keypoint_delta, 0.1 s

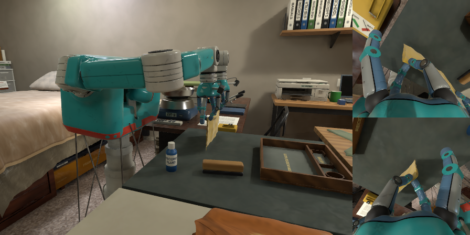R 120 181 778, 5 100 -3, -90 6 42, 0, tips 0 -5 124, 75 0 122, 0 9 124, -75 0 122. L 197 183 968, 5 100 -2, 90 -6 -43, 0, tips 0 1 122, 76 0 122, 0 -12 121, -75 0 122. Base. Camera 1095, 0 23 97, 100 0 0

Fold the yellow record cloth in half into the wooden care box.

R503486496504499500504499499t500511494i501500500m500486492r500500500 L503484496504499497504499497t500494497i500500500m500509495r500500500 B500500500
